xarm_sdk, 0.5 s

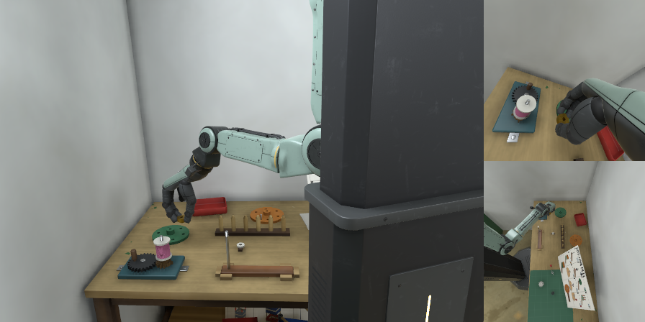R 442 274 881, -1 0 -100, 71 70 -1, 19, tips 19 38 148, 31 74 149, 8 77 150, -13 52 68. Base. Camera -502 328 1321, 93 -24 -29, -26 -96 -5
arm.set_servo_cartesian([441.6, 273.8, 881.2, -179.6, -0.7, 134.6])
arm.set_gripper_position(137)
arm.move_thumb(19.0, 37.8, 148.0)
arm.move_index(31.4, 73.9, 149.5)
arm.move_middle(8.1, 77.0, 149.5)
arm.move_ring(-13.4, 52.0, 67.5)
base.move(0.0, 0.0, 0.0)

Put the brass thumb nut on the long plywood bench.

arm.set_servo_cartesian([446.7, 268.6, 800.9, -180.1, 0.0, 124.4])
arm.set_gripper_position(28)
arm.move_thumb(22.0, 62.0, 139.9)
arm.move_index(28.7, 61.4, 145.3)
arm.move_middle(8.2, 63.3, 144.5)
arm.move_ring(-13.4, 52.1, 67.5)
base.move(-0.1, 0.0, 0.0)
